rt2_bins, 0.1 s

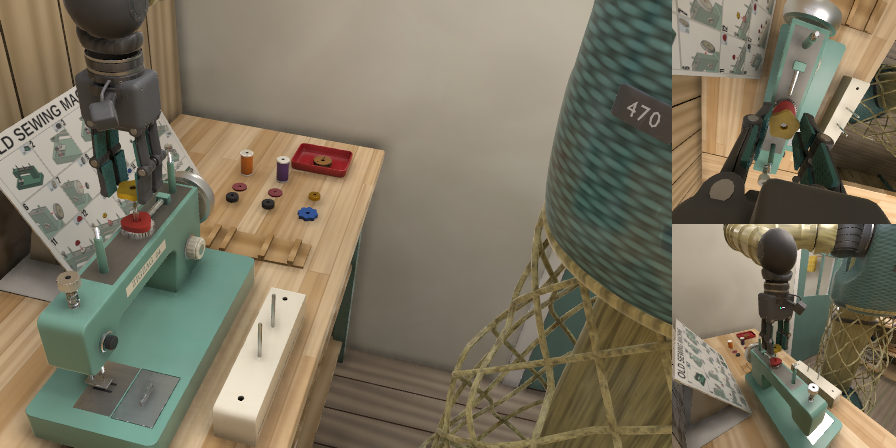R 541 -431 272, 0 0 -100, -77 64 0, 38. Base. Camera 634 264 694, -41 -70 -58, -89 45 9

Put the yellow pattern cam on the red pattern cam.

0 128 128 126 128 128 128 184 128 128 128
